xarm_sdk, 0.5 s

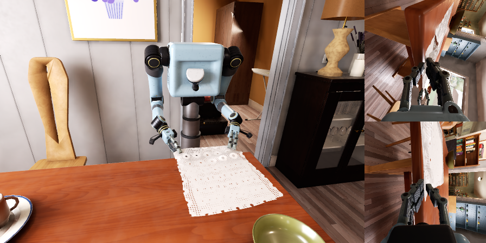R 376 -140 16, 83 40 -38, 42 0 91, 3. L 373 135 15, 82 -43 -37, 41 0 91, 4. Camera 1190 -276 527, -91 16 -38, 17 99 2
right.set_servo_cartesian([375.7, -139.6, 15.9, 112.8, -9.5, 111.8])
right.set_gripper_position(24)
left.set_servo_cartesian([373.3, 135.2, 15.3, 112.2, 10.0, 66.8])
left.set_gripper_position(30)

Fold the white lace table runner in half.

right.set_servo_cartesian([375.8, -139.6, 15.9, 112.8, -9.6, 111.9])
right.set_gripper_position(18)
left.set_servo_cartesian([373.3, 135.3, 15.0, 112.2, 10.0, 66.7])
left.set_gripper_position(145)
